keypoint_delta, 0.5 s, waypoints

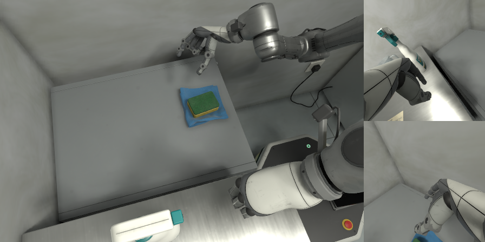R 27 638 491, -52 69 -49, -63 8 77, 52, tips 11 4 134, 16 98 136, 7 47 80, -11 43 72. L 131 502 75, 0 100 0, 97 0 25, 12, tips 15 -31 134, 16 -70 135, 7 -47 80, -11 -43 71. Camera 1504, 0 91 41, 100 -1 0

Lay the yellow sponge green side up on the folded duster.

R499497502493501505500498499t500500500i500500500m500500500r500501501 L500500500505500501496500499t500500500i500500500m500500500r500500500
